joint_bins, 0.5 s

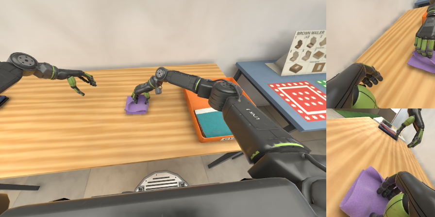R joints 76 9 -89 55 119 -51 -54, 546 91 29, -6 18 -98, 10 98 17, 41, tips 15 17 124, 21 72 125, 4 73 125, -12 72 121, -27 74 109. L joints 88 61 -89 70 119 -58 -27, 572 355 133, -8 -23 -97, -85 52 -5, 62, tips 15 -9 125, 21 -85 126, 4 -85 125, -13 -86 122, -27 -84 110. Torso joints 364. Base. Head -5 52. Camera 98 -4 526, 61 -6 -79, -9 -100 0

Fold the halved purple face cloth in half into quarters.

135 121 117 122 133 128 132 159 128 123 128 128 133 128 128 133 128 128 134 128 128 133 128 128 128 128 128 128 128 128 164 128 128 128 128 128 128 128 128 128 128 128 128 128 128 128 128 128 128 128 128 128
